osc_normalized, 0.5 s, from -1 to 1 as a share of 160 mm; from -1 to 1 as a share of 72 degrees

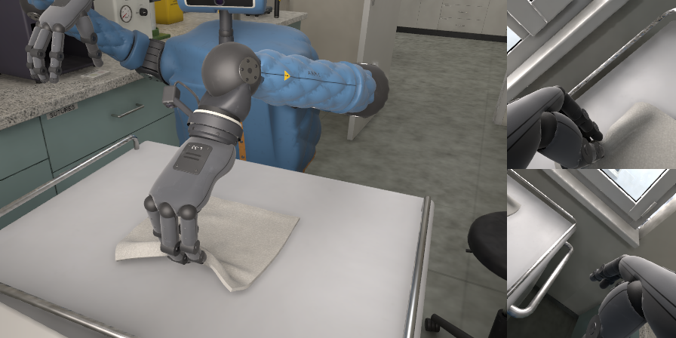R 556 -101 1066, 0 0 -100, 100 0 0, 96, tips 17 -13 122, 29 106 124, 6 107 125, -18 107 121. L 788 300 950, 1 0 -100, -100 -4 -1, 1, tips 16 -34 124, 24 -52 125, 6 -50 125, -13 -48 121. Camera 1128 570 1282, -79 -40 -46, -46 89 2

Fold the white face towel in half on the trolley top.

[-0.004, 0.003, 0.003, 0.000, 0.000, 0.000, -1.00, 0.000, 0.000, 0.000, 0.000, 0.000, 0.000, 0.000, 0.000, 0.000, 0.000, 0.000, 0.000, -0.471, -0.029, 0.215, 0.010, -0.201, 0.005, 1.00, 0.000, 0.000, 0.000, 0.000, 0.000, 0.000, 0.000, 0.000, 0.000, 0.000, 0.000, 0.000]
